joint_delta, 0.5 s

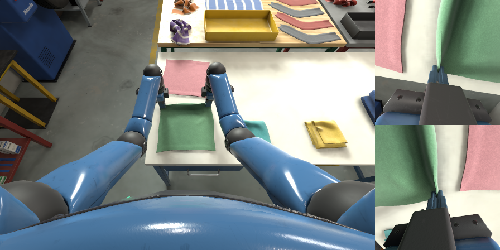R joints -10 34 63 3 -98 -81, 622 -109 830, -2 4 -100, 100 3 -2, 5. L joints -8 32 67 3 -99 -80, 614 132 828, -2 -5 -100, -100 -3 2, 5. Torso joints 666. Base. Head 0 62. Camera 97 0 1573, 47 0 -88, 0 -100 0

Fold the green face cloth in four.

R496417739506395511498 L496423727507396512495 B500500500
